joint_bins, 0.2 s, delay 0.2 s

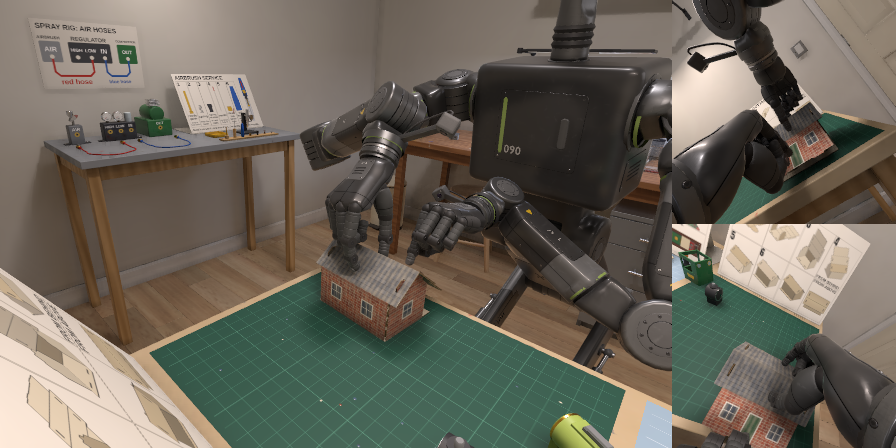R joints 75 26 -64 112 44 -89 72, 506 -12 86, -2 21 -98, 100 9 0, 29, tips 16 16 124, 15 76 125, 6 44 75, -10 40 66, -21 39 60. L joints 34 14 -77 128 -53 -96 64, 415 -5 56, 73 2 -68, -68 -2 -73, 0, tips 21 -44 80, 18 -47 124, 6 -44 74, -10 -41 66, -23 -39 59. Torso joints 205. Base. Camera 864 348 339, -59 -72 -38, -78 62 3

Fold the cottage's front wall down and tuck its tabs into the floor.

128 128 128 128 128 128 128 75 128 128 128 128 128 128 128 128 128 128 128 128 128 128 128 126 133 127 125 128 134 135 0 128 128 128 128 128 128 128 128 128 128 128 128 128 128 128 128 128 128 128
